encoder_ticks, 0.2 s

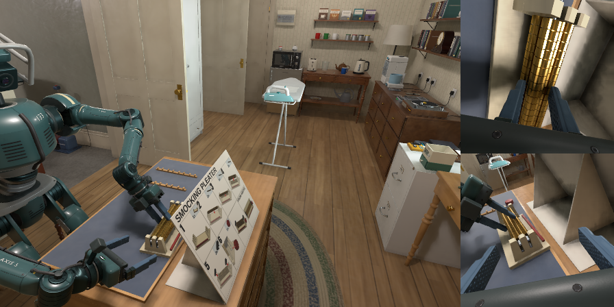R joints 78 32 -97 40 -6 62 -100, 662 -159 959, 27 92 -28, 96 -29 0, 110. L joints 91 10 -107 74 -121 65 -8, 626 25 908, 58 5 -82, 81 8 58, 33. Torso joints 385. Base. Camera 1064 -587 1534, -27 85 -45, 95 32 2
2936,2409,941,2508,1981,2750,906,110,3080,2161,834,2891,669,2786,1960,33,385,0,0,2048

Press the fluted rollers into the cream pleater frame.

2942,2415,939,2519,1980,2746,912,110,3107,2172,833,2928,686,2805,1971,33,380,0,0,2048
